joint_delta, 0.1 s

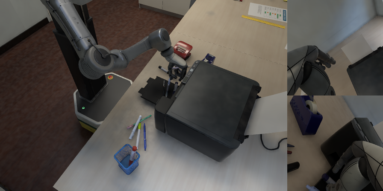R joints 47 29 -83 99 10 -78 73, 596 -50 81, 6 -25 -97, 97 25 0, 16, tips 15 28 134, 16 73 135, 7 47 80, -11 43 71. L joints 103 37 -66 78 -108 88 -118, 674 -22 564, 0 0 -100, -100 0 0, 104, tips 9 10 133, 25 -112 135, 6 -113 135, -11 -113 131. Torso joints 829. Camera 777 -737 829, -29 54 -79, 88 48 0

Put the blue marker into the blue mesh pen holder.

R498501500496496507501499t500500500i500500500m500500499r500500499
